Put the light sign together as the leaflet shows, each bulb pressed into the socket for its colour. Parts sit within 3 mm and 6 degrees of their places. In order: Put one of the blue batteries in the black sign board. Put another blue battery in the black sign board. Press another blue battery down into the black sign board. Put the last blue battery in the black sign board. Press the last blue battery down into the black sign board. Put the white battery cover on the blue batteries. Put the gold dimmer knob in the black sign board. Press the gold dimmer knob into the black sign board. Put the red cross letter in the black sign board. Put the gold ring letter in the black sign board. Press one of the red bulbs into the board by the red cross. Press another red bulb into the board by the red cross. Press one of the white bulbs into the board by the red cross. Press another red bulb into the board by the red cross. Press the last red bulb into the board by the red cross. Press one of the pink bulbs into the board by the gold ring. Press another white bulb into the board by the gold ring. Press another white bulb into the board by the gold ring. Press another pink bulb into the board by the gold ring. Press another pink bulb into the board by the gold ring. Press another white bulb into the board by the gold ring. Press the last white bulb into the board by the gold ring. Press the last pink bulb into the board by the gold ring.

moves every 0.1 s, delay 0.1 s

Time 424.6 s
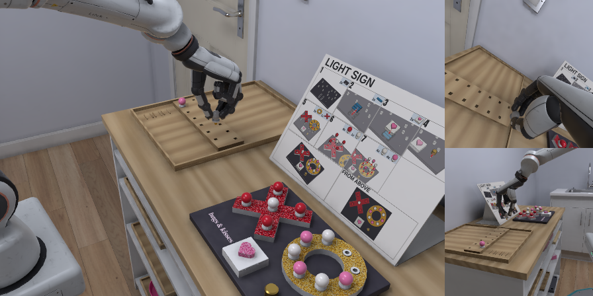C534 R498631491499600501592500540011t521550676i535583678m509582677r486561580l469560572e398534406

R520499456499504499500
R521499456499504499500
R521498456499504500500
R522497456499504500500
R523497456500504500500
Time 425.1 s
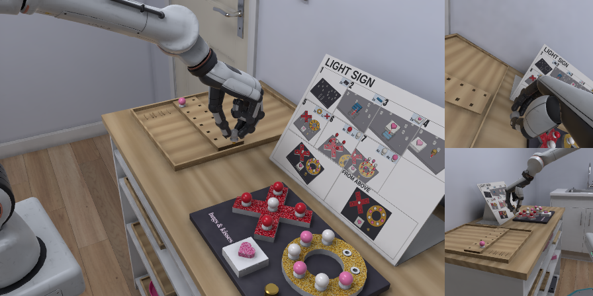C534 R510630467499600501594500533011t521550676i535583678m509582677r486561580l469560572e395534401

R522498457500504499500
R522500458499504499500
R523499459499504500500
R526499459499504500500
R527499459499504499500
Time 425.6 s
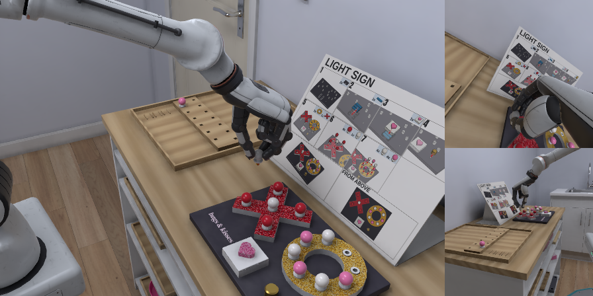C534 R523630444499600502597500526011t521550676i535583678m509582677r486561580l469560572e397534400

R525500459499504499500
R525500459499504499500
R525500459499504499500
R523502459499504499500
R523502459499504499500
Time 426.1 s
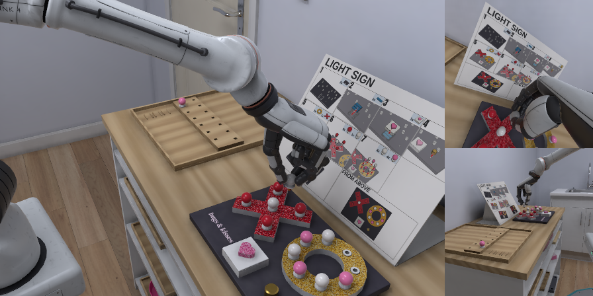C534 R538630422499600502598500519011t521550676i535583678m509582677r486561580l469560572e406535400

R523502459499504499500
R523500459499504499500
R524500459
R524500458499502499500
R523502458
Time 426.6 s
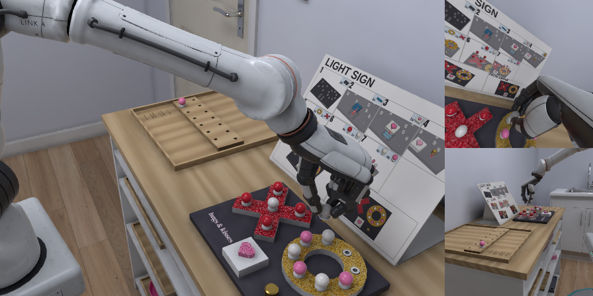C534 R551631399499600501599500514011t521550676i535582678m509582677r486561580l469560572e418538397

R522504460
R518512468
R513518477
R507519488
R502516495
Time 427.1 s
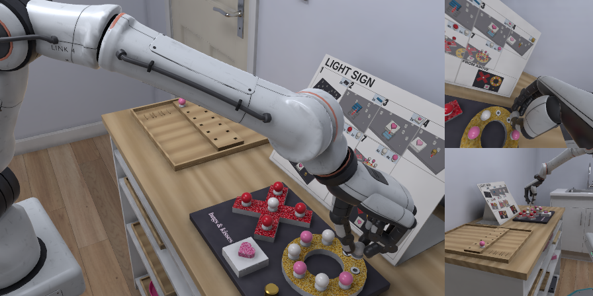C534 R562638382499600501599501513011t521550676i535582678m509582677r486561580l469560572e430544391

R499508499
Ri497488495
R499499501500500500500
hold
hold
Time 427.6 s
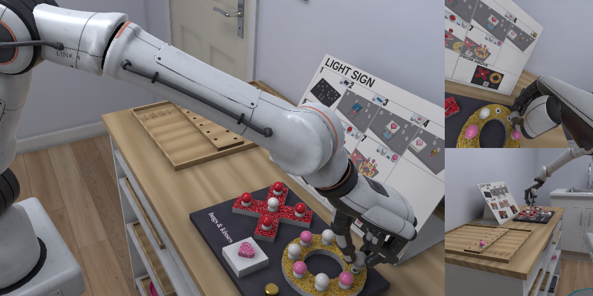C534 R562641381500600501599500513011t521550676i534582678m509582677r486561580l469560572e432545390

hold
hold
R498499501
R497499502
hold
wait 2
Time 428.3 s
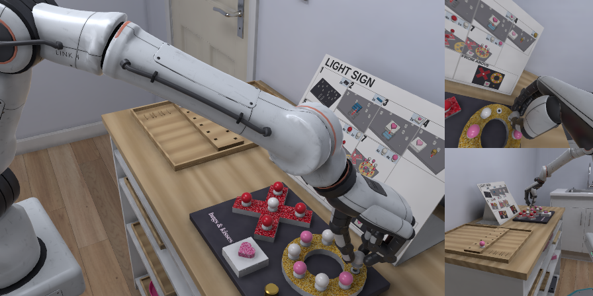C534 R562641382500600501599500513011t521550676i534582678m509582677r486561580l469560572e432544390

hold
R499500500
hold
R498500500
R498500500
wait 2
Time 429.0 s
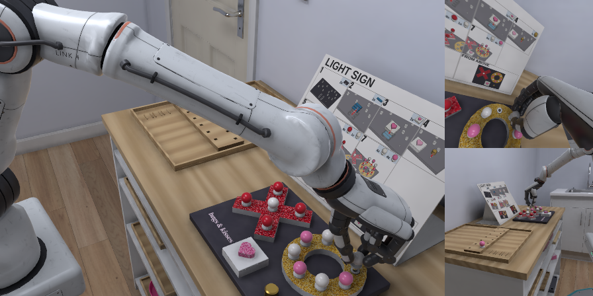C534 R562642381500600501599500513011t521550676i534582678m509582677r486561580l469560572e432544390

Rt502523492i497486495m499490496
R499500500t503527490i496485494m499488495
R499502500t503528490
R499503500
R499503500i497484494
R499503500
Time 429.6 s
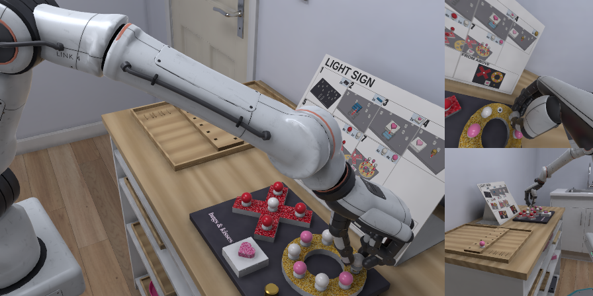C534 R562643381500600501599500513011t521550676i533583678m509581677r486561580l469560572e432545390

R499504500
hold
hold
R498502500
hold
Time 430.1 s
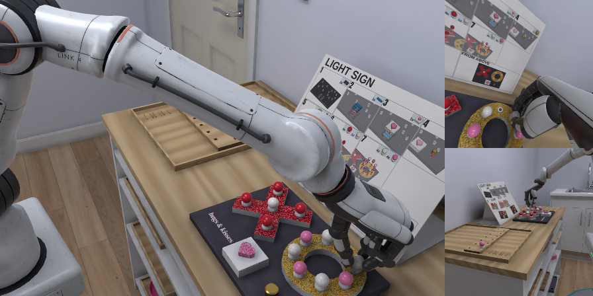C534 R562644381500600501599500513010t521550676i534582678m509581677r486561580l469560572e433545390

R499501500
R499500500
hold
R498499500
R498499501
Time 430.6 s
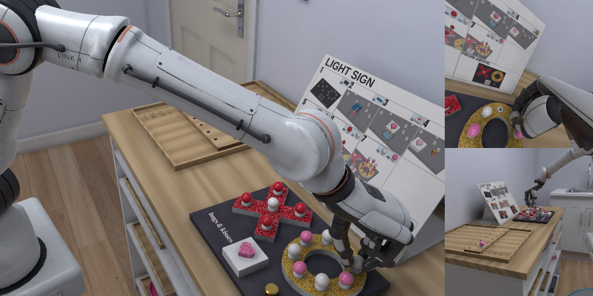C534 R562644381500600501599500513010t521550676i534582678m509581677r486561580l469560572e433545390

R498501501
R498502501
R498503501
hold
hold
